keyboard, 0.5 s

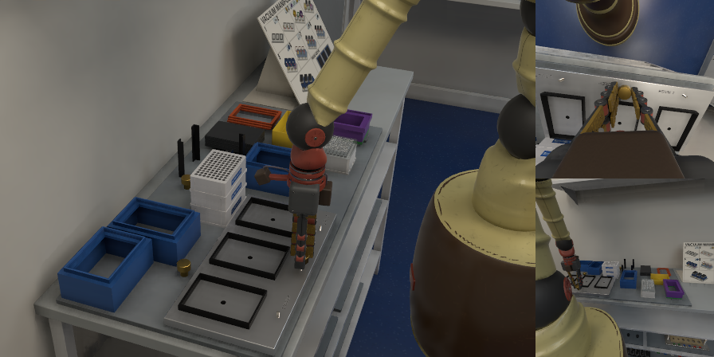R 89 819 1029, 0 100 1, -16 1 -99, 26. Base. Camera 1752, 2 53 85, 100 -3 0

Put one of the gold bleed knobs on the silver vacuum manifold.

> d1 f8 e4 x5
